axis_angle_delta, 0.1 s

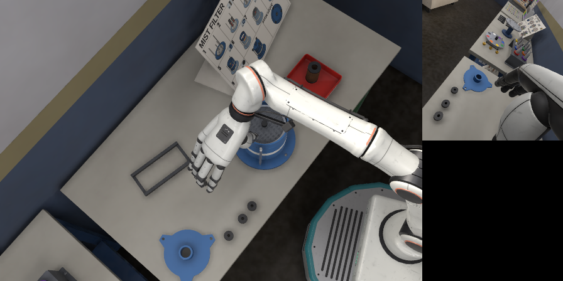R 625 -6 1108, -3 0 -100, 45 89 -1, 136, tips 19 -28 171, 31 161 172, 6 161 176, -19 158 170, -40 157 139. Camera 474 298 2308, 18 -27 -95, -95 -29 -9

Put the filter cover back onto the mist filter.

position: 1.5 4.3 -0.5; rotation: 0.10 -0.42 -0.90 2.2; thumb: 0.0 0.0 0.0; index: 0.0 -0.1 0.0; middle: 0.0 0.0 0.0; ring: 0.0 -0.1 0.0; little: 0.0 0.2 -0.1
